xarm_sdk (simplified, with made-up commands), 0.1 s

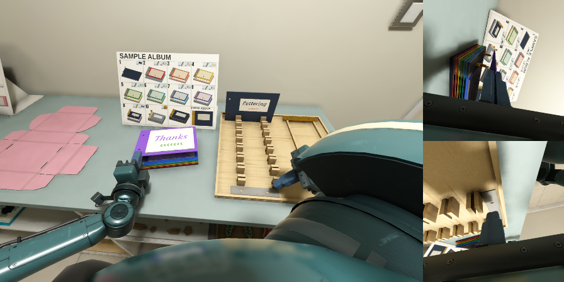R 197 -358 61, 36 43 -83, -76 65 0, 0. L 525 -69 72, 88 -47 -9, 8 -5 100, 1. Base. Head -36 44. Camera 96 -48 486, 58 -42 -70, -59 -81 0
right.set_servo_cartesian([196.7, -358.0, 60.7, 179.7, 34.1, -130.9])
right.set_gripper_position(0)
left.set_servo_cartesian([524.6, -68.6, 71.9, 95.4, -0.2, 61.7])
left.set_gripper_position(9)
base.move(0.0, 0.0, 0.0)
head.move(-35.9, 44.0)

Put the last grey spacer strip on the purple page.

right.set_servo_cartesian([196.5, -355.2, 41.3, 179.7, 34.1, -130.9])
right.set_gripper_position(1)
left.set_servo_cartesian([525.3, -67.6, 67.6, 95.5, 0.4, 61.4])
left.set_gripper_position(0)
base.move(-0.3, -0.1, 0.0)
